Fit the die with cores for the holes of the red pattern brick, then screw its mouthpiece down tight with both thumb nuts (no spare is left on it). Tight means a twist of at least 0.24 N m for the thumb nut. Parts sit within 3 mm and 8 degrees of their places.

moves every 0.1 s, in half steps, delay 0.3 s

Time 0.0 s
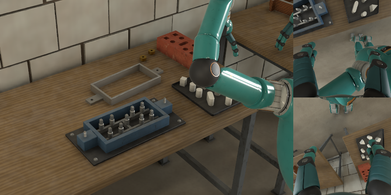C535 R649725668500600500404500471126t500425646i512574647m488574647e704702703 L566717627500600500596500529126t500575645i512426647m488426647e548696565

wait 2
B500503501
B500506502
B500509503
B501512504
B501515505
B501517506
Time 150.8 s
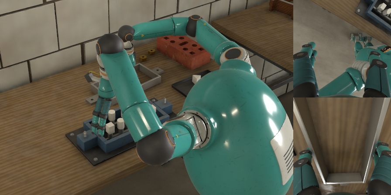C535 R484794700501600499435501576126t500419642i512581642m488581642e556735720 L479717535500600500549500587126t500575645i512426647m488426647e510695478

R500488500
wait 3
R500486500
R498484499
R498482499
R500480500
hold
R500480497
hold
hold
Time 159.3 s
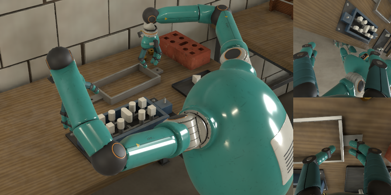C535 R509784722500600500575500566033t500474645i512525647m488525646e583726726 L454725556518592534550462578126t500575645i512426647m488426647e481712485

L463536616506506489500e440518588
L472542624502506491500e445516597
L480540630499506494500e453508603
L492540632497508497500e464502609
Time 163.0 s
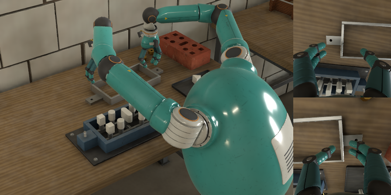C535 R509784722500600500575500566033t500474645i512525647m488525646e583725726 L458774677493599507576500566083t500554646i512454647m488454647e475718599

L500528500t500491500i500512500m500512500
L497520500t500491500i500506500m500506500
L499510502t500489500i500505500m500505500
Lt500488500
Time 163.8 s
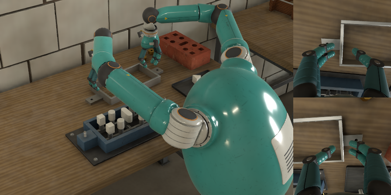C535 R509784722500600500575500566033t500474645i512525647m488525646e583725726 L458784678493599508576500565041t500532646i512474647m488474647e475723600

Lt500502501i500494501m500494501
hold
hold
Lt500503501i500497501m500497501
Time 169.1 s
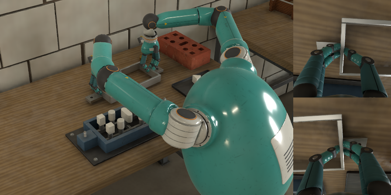C535 R509791723500600500575500566002t500488644i512508646m488508646e584727726 L457791678493599508576500566002t500510644i512490646m488491646e474726599

hold
hold
hold
hold
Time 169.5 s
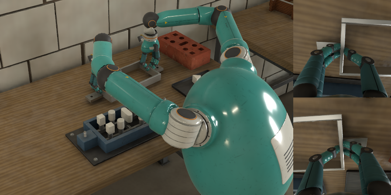C535 R509790723500600500575500566002t500488644i512508646m488508646e584727726 L457789678493599508576500566002t500510644i512490646m488491646e474726599

hold
R501490496 L505492497
R502490494
L503492497
hold
R501492498
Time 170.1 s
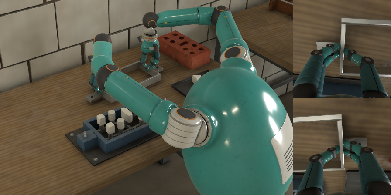C535 R509790723500600500575500566002t500488644i512508646m488508646e584727726 L457790678493599508575500566002t500510644i512490646m488490646e474726599

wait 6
R501486498 L504486498
R501478498 L503478500
R501466498 L501466498
R501456498 L503454497
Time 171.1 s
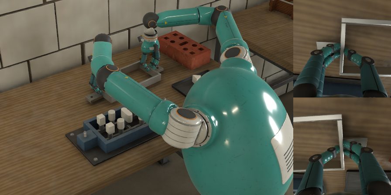C535 R509790722500600500575500566002t500488644i512508646m488508646e584727726 L457790678493599508576500566002t500510644i512490646m488491646e474726599

R499442494 L504440495
R500432490 L503430493
R498426483 L504428485
R500430474 L506432477
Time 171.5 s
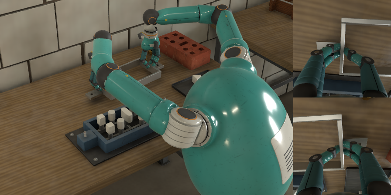C535 R509785723500600500575500566002t500488644i512508646m488508646e584725726 L458785678493599508576500566002t500510644i512490646m488491646e474723599

R503436461 L506438464
R506442451i500474485 L506444454
R508454442 L505456445
R507464437500502500500e493482497 L505464440500502500500
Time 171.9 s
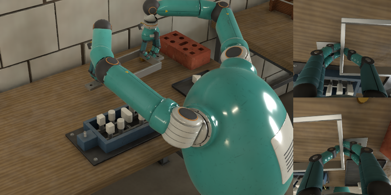C535 R509772720500600500575500566002t500489644i512508646m488508646e583721725 L458772675493599508575500566002t500510644i512490646m488490646e473716596

R505474433 L503476436
R504480431500502500500 L501482434501502498500
R505492430498504499500 L503494433500504497500
R504490431 L503488436
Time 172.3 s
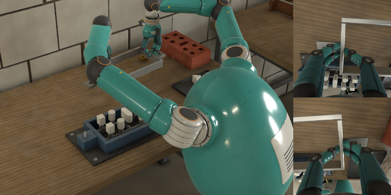C535 R510764709500600500576500565002t500488644i512508646m488508646e582718725 L458764664492599508576500565002t500510644i512490646m488491646e466710585

R505492430499502502500 L503490436
R506492428499502502500e477492494 L503492436500502500500
R508494429 L503492436500504500500
R507494431500502500500 L504488437
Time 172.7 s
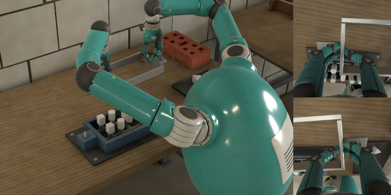C535 R511762692500600500577500564002t500489644i512508646m488508646e577717724 L458763649493599509577500564002t500510644i512490646m488491646e459707567

R507498431498504499500 L506498435498502499500
R505490433e465492490 L504490437500502500500
R507492431499502502500 L504490437498504499500
R507494431 L504492437
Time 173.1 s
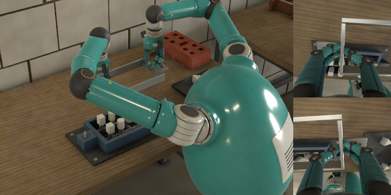C535 R512763679500600500578500563002t500488644i512508646m488508646e572717722 L459763637493599509578500562002t500510644i512490646m488490646e457705557

R507494431500502500500e454490481 L504494437501502498500
R505494433 L503498438501502498500
R505500433 L503502438500502500500
R504508434497502500500e449496474 L506508441
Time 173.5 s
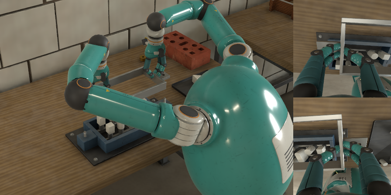C535 R513763663500600500579500561002t500489644i512508646m488508646e560715718 L459763622493599508579500561002t500510644i512490646m488490646e456705540

R505514443 L506514448e504512450
R503516454e462506480 L507518457t500470480i500526485m500526485
R500510472i500475486m500476486 L503508474e508494473
R503526487 L507524485
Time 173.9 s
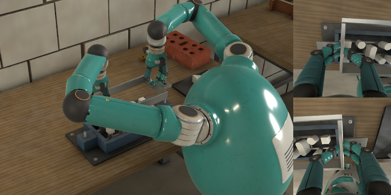C535 R514766649501600500580500560002t500489644i512508646m488508646e549715713 L459767609493599509580500560002t500510644i512490646m488490646e456709528

R500504497 L502498501
R503502500 L504504501
hold
hold
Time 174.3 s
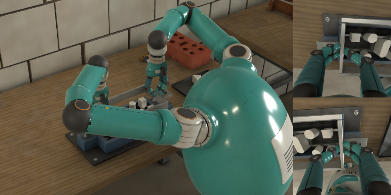C535 R514771644500600500580500560002t500489644i512508646m488508646e546717712 L460770603493599509580500560002t500510644i512490646m488490646e457709524

hold
hold
hold
hold
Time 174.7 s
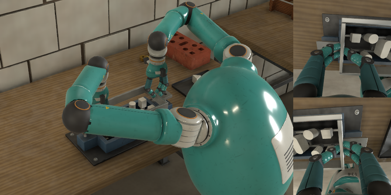C535 R514771644500600500580500560002t500489644i512508646m488508646e546717712 L460771603493599509580500560002t500510644i512490646m488490646e457709524

hold
hold
hold
hold
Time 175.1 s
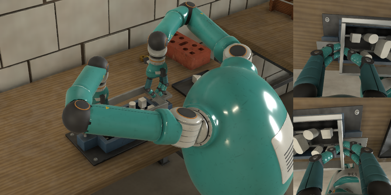C535 R514771644500600500580500560002t500489644i512508646m488508646e546717712 L460771603493599509580500560002t500510644i512490646m488490646e457709524

R499494502 L502494501498500499500
R496496502497500497500 L499496502495500496500
R496496502495500496500 L497498503
R499498502 L499500502
R500498500 L503500500
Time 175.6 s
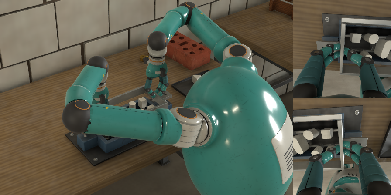C535 R514772644501600499580500560002t500489644i512508646m488508646e546717712 L460772603494600507580500560002t500510644i512490646m488490646e457709525

R501500498 L503500500
R501502498 L503502500
R503504500 L502504501
R502504501 L502504501
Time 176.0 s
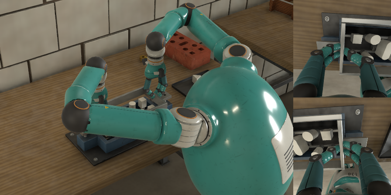C535 R514773644502600498580500560002t500489644i512508646m488508646e546718712 L459773603495600506580500560002t500510644i512490646m488490646e457710525

R502504501 L503504500
R501502498 L503504500
R501504498 L501504498
R502504501 L501502498
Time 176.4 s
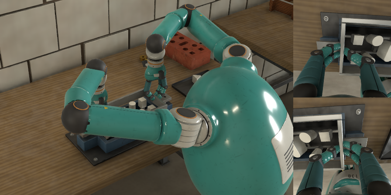C535 R514775644502600498580500560002t500489644i512508646m488508646e546720712 L459776604495600507580500560002t500510644i512490646m488490646e456711526

R502504501 L501502498
R502502501 L501502498
R503504500 L500504500
R503504500 L500504500
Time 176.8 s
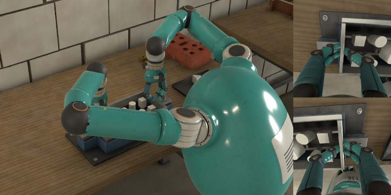C535 R514778644502600498580500560002t500489644i512508646m488508646e546722713 L459778604495600507580500560002t500510644i512490646m488490646e456712526

R500492500 L501492498
L500492500
hold
hold
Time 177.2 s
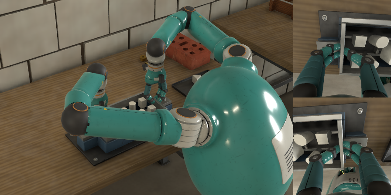C535 R514779644502600498580500560002t500489644i512508646m488508646e546722713 L459779604495600507580500560002t500510644i512490646m488490646e456713526

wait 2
R503494500 L501494498
R503496500 L501496498
R502498501 L501498498
R500500500 L500500500498500499500
R501500498 L500502500
R503502500 L501502498
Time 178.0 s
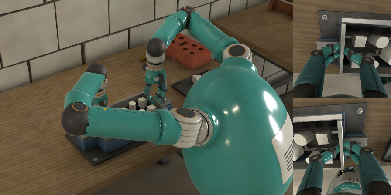C535 R514779644502600498580500560002t500489644i512508646m488508646e546722713 L459779604495600507580500560002t500510644i512490646m488490646e456713526

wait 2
R500492500 L500492500
hold
Lt500469479i500525486m500525486
hold
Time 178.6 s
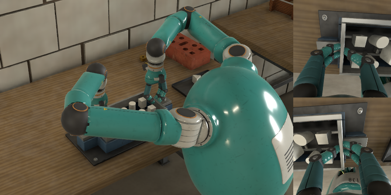C535 R514779644502600498580500560002t500488644i512508646m488508646e546722713 L459779604495600506580500560002t500510644i512491646m488490646e456713526

R501492498 L501492498
hold
hold
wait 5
R503500500t500525485i500480489m500480490 L503500500t500474485i500521490m500521490
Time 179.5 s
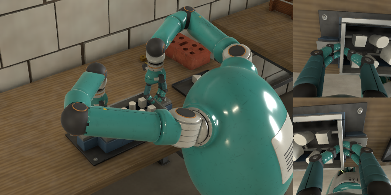C535 R514779644502600498580500560002t500488644i512508646m488508646e546722712 L459779604495600506580500560002t500510644i512490646m488490646e456713526

Rt500510496i500492497m500492497 Lt500489495i500508497m500508497
Rt500499500i500501500m500501500 Lt500501500i500499500m500499500
Rt500498500i500502500m500502500 Lt500502500i500498500m500498500
Rt500498500i500503500m500503500 L501500498t500503500i500498500m500498500
Rt500497500i500504500m500504500 Lt500504499i500497499m500497499
R500500500t500492500i500509500m500509500 Lt500508500i500492499m500492499
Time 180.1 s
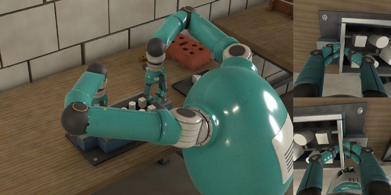C535 R514779644502600498580500560006t500486645i512509646m488509646e546722713 L459779604495600506580500560006t500511645i512488647m488488647e456713526

Li500493500m500493500
Rt500497500m500506500
Lt500502501
Ri500502500
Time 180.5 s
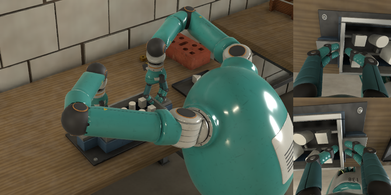C535 R514779644502600497580500560021t500479645i512517646m488517646e546722713 L459779603495600506580500560020t500519645i512482646m488482646e456713526

R500498500
R499494502 L500498500
R499478502 L500486500
R499462504500498500500 L500472500
R497454526500492500500 L498458499
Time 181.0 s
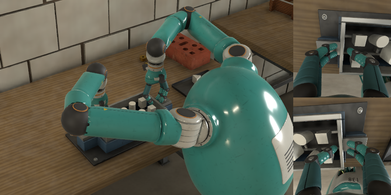C535 R514779644502600497580500560023t500479645i512520646m488520646e546722713 L459779603495600506580500560024t500521646i512480646m488480646e456713526

R493458551500486500500 L497448495
R491472569500478500500 L495446483
R490488577500472500500 L494450472500498500500
R492498581502468501500 L492460463498496499500
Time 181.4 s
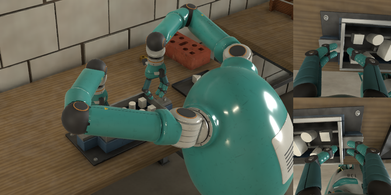C535 R514772646502600498579500562024t500479645i512520646m488520646e548719713 L459774603495600506580500560024t500521646i512480646m488480647e456711525

R492504581502468501500 L491468457498494499500
R492506581500468500500 L492476453498494499500
R491506578500468500500 L490480448498494499500
R490504577500468503500e541500513 L491486447
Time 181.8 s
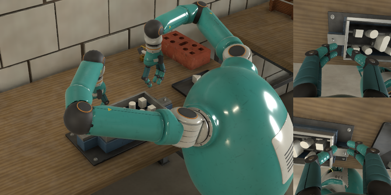C535 R512768662502600498565501576024t500479645i512520646m488520646e560719719 L458763598495600506579500561024t500521646i512480646m488480647e459707520

R489504578500470503500 L493488445498496499500e525494453
R489504578502470501500e531504507 L493490445497494497500
R487502577502468501500 L490488448498494499500
R490518577501468498500 L490504446497494497500
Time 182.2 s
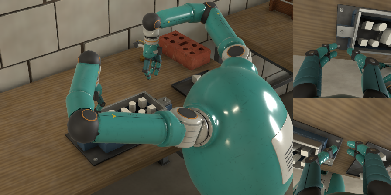C535 R510770680502600498545501589024t500479645i512520646m488520646e570721723 L456759587496600505577500564024t500521646i512480646m488480647e463707510

R486504578502468501500 L489492447498494499500
R489504578502468501500 L490494446498494499500
R489504578502468501500 L489496443498494499500
R489504578502468501500 L491496444498494499500
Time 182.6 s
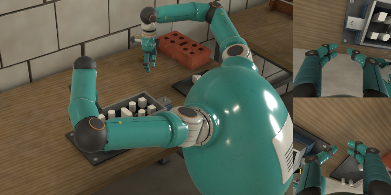C535 R507771696502600498524501597024t500479645i512520646m488520646e575722724 L454757575497600504574500567024t500521646i512480646m488480647e469706500

R490504577500468503500 L490498446498496499500
R491504578500468503500 L490498446498496499500
R491504578502470501500 L490498446498494499500
R490504577502470501500 L489498447498494499500
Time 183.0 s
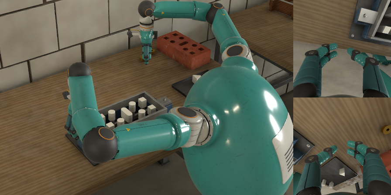C535 R505772713502600499500501600024t500479645i512520646m488520646e577724725 L452756563498600503571499571024t500521646i512480646m488480647e476707491

R489506578502468501500 L489498447498494499500
R490508579502468501500 L490498446498494499500e531510474
R491512578502468501500e475504496 L491500444497496500500
R492524573503468500500 L492498443497496500500e532508477
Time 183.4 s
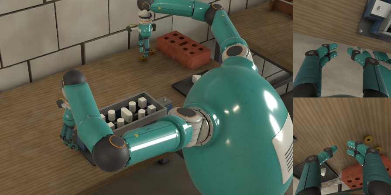C535 R503773730500600499477501597024t500479645i512520646m488520646e576725725 L450756551499600502568499573024t500521646i512480646m488480647e483708484

R492530568502470501500 L491496444498494499500
R497554549500480500500 L493502448
R497548533502490501500 L493498454498496499500
R500548516 L496502463498496499500
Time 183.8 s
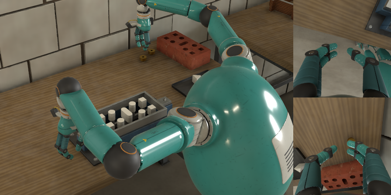C535 R501775747500600499455501589024t500479645i512520646m488520646e571726724 L448755539499600501565500576024t500521646i512480646m488480647e490709478

R499536504 L496502473498496499500
R499522502 L495500483
R498510499 L498500493
hold
